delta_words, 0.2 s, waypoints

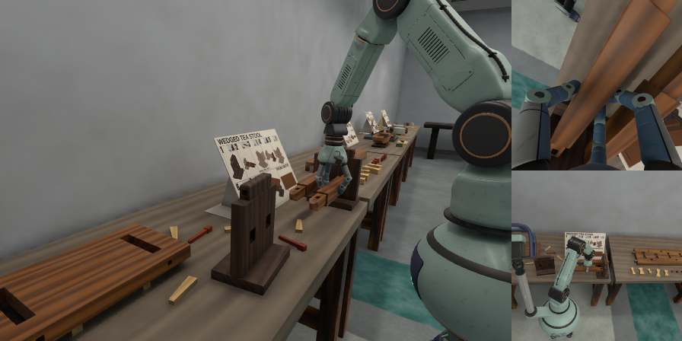R 262 292 934, 1 100 -2, -85 2 53, 30, tips 0 -35 147, 10 13 142, -11 13 141. Base. Camera 399, 1 25 97, 100 -4 0

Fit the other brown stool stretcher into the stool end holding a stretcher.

R right 12 up 2 away 21 tipaway 0 close 15t500520493i499487497m501490498 B500500500
